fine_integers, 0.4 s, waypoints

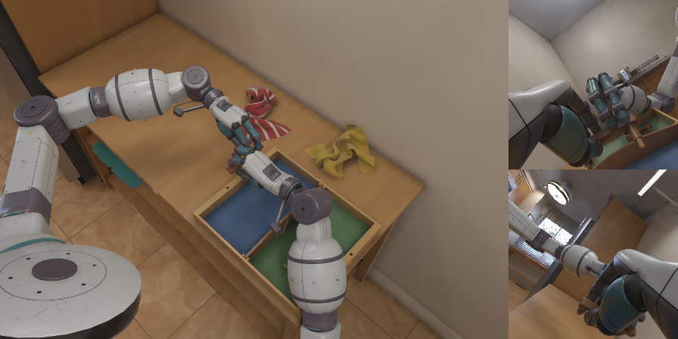R 669 149 196, 1 77 -64, -1 64 77, 10, tips 21 42 153, 28 72 155, 5 73 154. L 728 163 202, 0 -65 -76, 0 76 -65, 10, tips 21 -41 153, 30 -71 155, 6 -72 154. Base. Camera 227 -364 1114, 41 42 -81, 70 -71 -1
66917,14948,19576,-115,28252,13288,999,2071,4194,15308,2844,7193,15453,505,7273,15437,72812,16337,20182,4,29495,-10816,1008,2134,-4080,15306,2977,-7063,15501,571,-7194,15381,0,0,0

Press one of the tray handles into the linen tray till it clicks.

66958,14939,19579,-98,28249,13281,0,2509,7171,14167,2866,5187,14655,585,6332,15011,72774,16335,20182,-3,29500,-10811,1314,2128,-3972,15309,2970,-7291,15513,552,-7405,15411,30,-24,1
